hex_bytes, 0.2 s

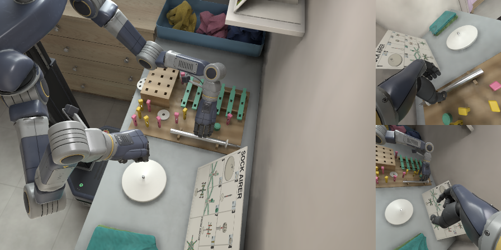R -123 698 322, 1 100 0, 85 0 53, 24, tips 15 20 124, 15 73 125, 6 43 74, -10 40 66, -21 39 60. L 79 989 584, -1 100 0, 24 0 97, 48, tips 15 -15 124, 21 -78 125, 4 -78 125, -12 -79 122, -28 -81 109. Base. Camera 1893, 3 86 51, 100 -3 0

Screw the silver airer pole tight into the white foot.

84E6EC7C38108046E1BF98008008008008008008008008008008008008008008007F78048968008008007F8800800800800800800800800800800800800800800800800800800
